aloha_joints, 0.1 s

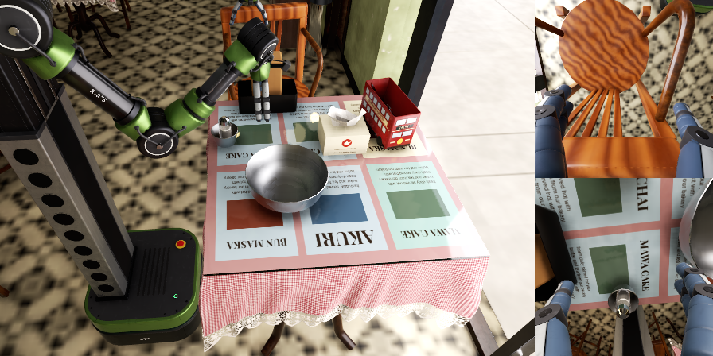R joints -18 23 108 39 -109 128, 539 -8 157, 5 0 -100, -1 -100 0, 126, tips 0 -75 145, 12 74 146, -12 74 146. L joints 42 68 12 -27 -110 -44, 530 683 84, 0 0 -100, -100 0 0, 126, tips 0 75 145, 12 -74 147, -12 -74 147. Torso joints 771. Camera 485 -945 813, 5 69 -72, 100 -7 0
[0.728, 1.185, 0.212, -0.472, -1.917, -0.770, 1.00, 0.000, 0.075, 0.145, 0.012, -0.074, 0.147, -0.012, -0.074, 0.147, -0.306, 0.409, 1.885, 0.686, -1.906, 2.235, 1.00, 0.000, -0.075, 0.145, 0.012, 0.074, 0.146, -0.012, 0.074, 0.146, 0.771]

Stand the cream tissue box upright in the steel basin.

[0.728, 1.185, 0.211, -0.472, -1.917, -0.770, 1.00, 0.000, 0.075, 0.145, 0.012, -0.074, 0.147, -0.012, -0.074, 0.147, -0.268, 0.512, 1.736, 0.665, -1.858, 2.141, 1.00, 0.000, -0.075, 0.145, 0.012, 0.074, 0.146, -0.012, 0.074, 0.146, 0.771]
